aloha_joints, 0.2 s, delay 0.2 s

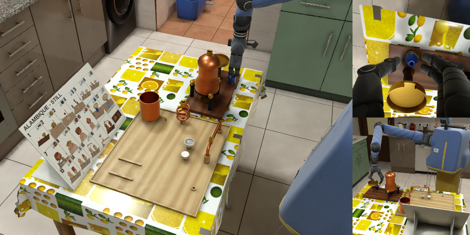R joints 117 50 -127 103 -71 12 20, 753 -402 99, 0 0 -100, -49 87 0, 50, tips 0 -37 177, 15 35 178, -15 35 178. Torso joints 579. Base. Camera -27 792 1046, 52 -53 -67, -71 -71 0
[2.041, 0.880, -2.212, 1.806, -1.239, 0.214, 0.354, 0.33, 0.000, -0.037, 0.177, 0.015, 0.035, 0.178, -0.015, 0.035, 0.178, 0.579, 0.000, 0.000, 0.000]

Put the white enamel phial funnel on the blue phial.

[2.123, 0.920, -2.195, 1.897, -1.311, 0.245, 0.408, 0.33, 0.000, -0.037, 0.177, 0.015, 0.035, 0.178, -0.015, 0.036, 0.178, 0.578, 0.000, 0.000, 0.000]
